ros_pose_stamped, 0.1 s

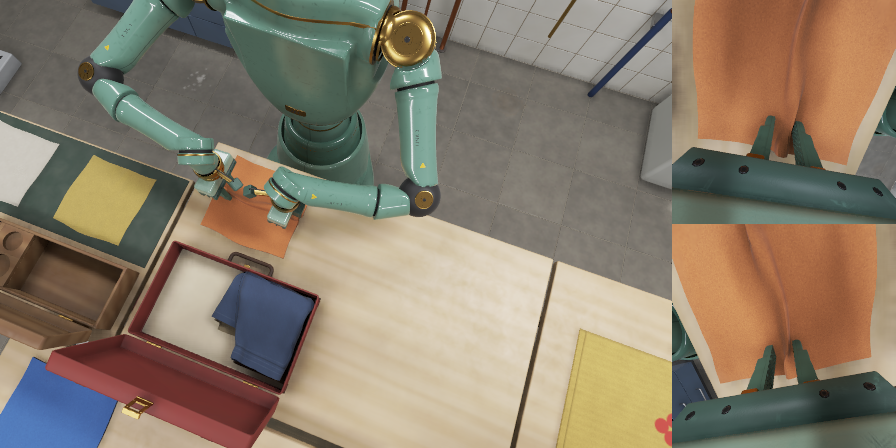R 407 -85 16, 0 14 -99, 100 0 0, 25. L 411 78 16, 0 -12 -99, -100 1 0, 26. Base. Camera 683 327 1060, -27 -11 -96, -38 93 0
right_pose: {position: {x: 0.4075, y: -0.0855, z: 0.0160}, orientation: {x: -0.705, y: -0.706, z: -0.049, w: 0.047}}
right_gripper: {position: 0.0247}
left_pose: {position: {x: 0.4109, y: 0.0784, z: 0.0157}, orientation: {x: 0.703, y: -0.708, z: 0.043, w: 0.043}}
left_gripper: {position: 0.0259}
base: {forward: 0.0000, left: 0.0000, turn_left: 0.000}

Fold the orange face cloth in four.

right_pose: {position: {x: 0.4078, y: -0.0854, z: 0.0136}, orientation: {x: -0.705, y: -0.706, z: -0.048, w: 0.046}}
right_gripper: {position: 0.0217}
left_pose: {position: {x: 0.4111, y: 0.0793, z: 0.0124}, orientation: {x: 0.704, y: -0.708, z: 0.041, w: 0.047}}
left_gripper: {position: 0.0228}
base: {forward: -0.0001, left: -0.0002, turn_left: 0.000}
